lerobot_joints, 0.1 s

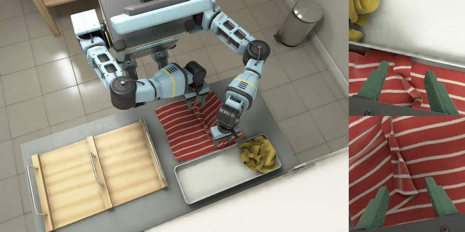R joints 130 -5 -100 98 -98 82 -76, 432 107 68, 35 0 -94, 0 -100 0, 55. L joints 119 28 -92 81 81 -80 54, 634 151 64, 27 -1 -96, 0 -100 1, 54. Torso joints 410. Base. Camera 828 -200 1205, -32 16 -94, 35 93 4
{"right_j1.pos": 129.7, "right_j2.pos": -4.9, "right_j3.pos": -99.9, "right_j4.pos": 98.0, "right_j5.pos": -98.5, "right_j6.pos": 81.9, "right_j7.pos": -75.6, "right_grip.pos": 50, "left_j1.pos": 119.0, "left_j2.pos": 28.0, "left_j3.pos": -92.0, "left_j4.pos": 81.2, "left_j5.pos": 80.5, "left_j6.pos": -79.8, "left_j7.pos": 54.3, "left_grip.pos": 49, "t1.pos": 409.8, "forward.pos": 0.0, "left.pos": 0.0, "turn_left.pos": 0.0}

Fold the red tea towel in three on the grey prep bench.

{"right_j1.pos": 129.4, "right_j2.pos": -6.7, "right_j3.pos": -100.6, "right_j4.pos": 97.6, "right_j5.pos": -99.8, "right_j6.pos": 81.7, "right_j7.pos": -74.0, "right_grip.pos": 50, "left_j1.pos": 118.9, "left_j2.pos": 27.7, "left_j3.pos": -92.3, "left_j4.pos": 80.5, "left_j5.pos": 80.4, "left_j6.pos": -80.1, "left_j7.pos": 53.8, "left_grip.pos": 49, "t1.pos": 409.8, "forward.pos": 0.0, "left.pos": 0.2, "turn_left.pos": 0.0}
